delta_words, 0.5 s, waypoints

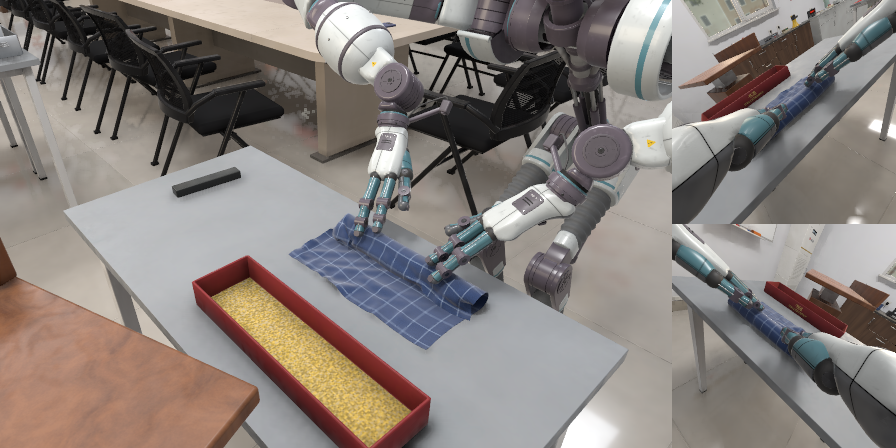R 112 563 909, 12 99 -9, -48 -2 -88, 35, tips 72 128 92, 38 177 120, 6 189 126. L 269 564 728, -7 99 12, 94 2 35, 37, tips 72 -128 92, 38 -180 117, 7 -190 126. Base. Camera 1363, -1 55 84, 100 2 0

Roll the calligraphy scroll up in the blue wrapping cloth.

R right 9 down 23 away 9 tipnear 8 tipleft 9 close 1t499500500i500499500m501500500 L right 10 down 21 away 9 tipnear 8 tipleft 9 close 1t500500500i500500500m500500500 B500500500
